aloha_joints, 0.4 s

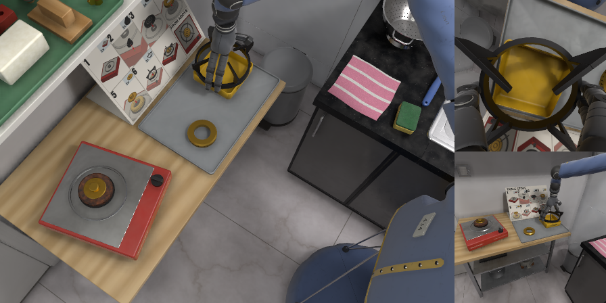R joints 120 42 -130 93 -70 20 40, 827 -386 74, 0 0 -100, -11 99 0, 152, tips 0 -100 171, 15 99 172, -15 99 172. Torso joints 556. Base. Camera 502 388 1262, 14 -38 -91, -90 -43 4
[2.087, 0.736, -2.265, 1.618, -1.225, 0.351, 0.703, 1.00, 0.000, -0.100, 0.171, 0.015, 0.099, 0.172, -0.015, 0.099, 0.172, 0.556, 0.000, 0.000, 0.000]

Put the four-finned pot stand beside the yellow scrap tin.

[2.079, 0.739, -2.263, 1.624, -1.220, 0.343, 0.708, 1.00, 0.000, -0.082, 0.179, 0.015, 0.084, 0.178, -0.015, 0.084, 0.179, 0.556, 0.000, 0.000, 0.000]
